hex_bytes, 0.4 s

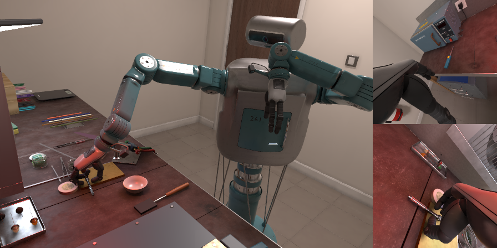R -292 562 765, -3 100 7, -89 0 -45, 10, tips 17 29 106, 17 65 108, 6 43 75. L 290 313 808, 0 100 0, 9 0 100, 96, tips 15 12 123, 21 -106 124, 4 -106 125. Camera 569, 3 39 92, 100 -7 0

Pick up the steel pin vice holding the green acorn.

8007FC816800800800F777FE8487F78037BF7FC800800800800800800800800800000800800800800800800800800800
